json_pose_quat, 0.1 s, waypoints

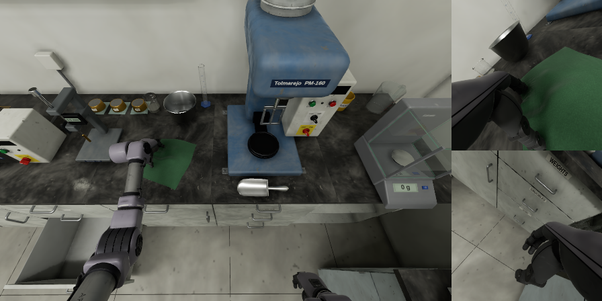R 132 -269 757, -43 0 -90, 90 0 -43, 41, tips 15 19 124, 23 75 125, 5 75 125, -11 40 66, -27 38 59. L 674 340 834, 2 0 -100, -98 19 -2, 96, tips 15 11 123, 26 -106 124, 5 -106 125, -11 -40 66, -27 -37 60. Base. Head 0 57. Camera 230 0 1570, 54 0 -84, 0 -100 0
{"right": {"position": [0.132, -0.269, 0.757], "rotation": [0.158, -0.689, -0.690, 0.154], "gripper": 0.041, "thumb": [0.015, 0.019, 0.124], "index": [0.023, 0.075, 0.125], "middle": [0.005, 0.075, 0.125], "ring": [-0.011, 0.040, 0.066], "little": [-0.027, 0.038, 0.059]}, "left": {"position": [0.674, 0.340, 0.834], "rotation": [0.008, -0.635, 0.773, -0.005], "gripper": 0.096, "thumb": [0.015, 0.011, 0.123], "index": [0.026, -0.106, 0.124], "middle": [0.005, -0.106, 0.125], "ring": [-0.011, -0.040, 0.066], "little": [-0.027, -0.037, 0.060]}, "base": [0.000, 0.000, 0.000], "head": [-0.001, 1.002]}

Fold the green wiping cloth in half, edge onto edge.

{"right": {"position": [0.131, -0.270, 0.758], "gripper": 0.043, "thumb": [0.016, 0.018, 0.125], "middle": [0.005, 0.076, 0.125], "ring": [-0.012, 0.040, 0.066]}, "left": {"position": [0.671, 0.339, 0.827], "rotation": [0.003, -0.631, 0.776, -0.003], "thumb": [0.016, 0.008, 0.123], "middle": [0.005, -0.103, 0.126], "little": [-0.027, -0.038, 0.059]}, "head": [0.001, 1.002]}
